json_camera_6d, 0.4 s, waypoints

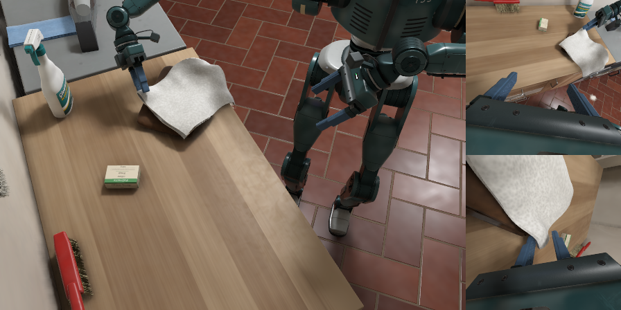R -264 -193 1208, 30 94 15, 48 -1 -88, 34. L 197 -110 928, -72 40 57, 2 -80 60, 101. Camera 940, 2 -60 -80
{"right": {"position": [-0.264, -0.193, 1.208], "rotation": [0.822, -0.340, 0.458, 0.482, -0.014, -0.876], "gripper": 0.034}, "left": {"position": [0.197, -0.110, 0.928], "rotation": [-0.695, -0.440, -0.569, 0.020, -0.803, 0.596], "gripper": 0.101}}

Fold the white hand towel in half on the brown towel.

{"right": {"position": [-0.266, -0.198, 1.207], "rotation": [0.832, -0.317, 0.455, 0.467, -0.041, -0.883], "gripper": 0.033}, "left": {"position": [0.197, -0.109, 0.928], "rotation": [-0.697, -0.436, -0.569, 0.015, -0.802, 0.597], "gripper": 0.101}}
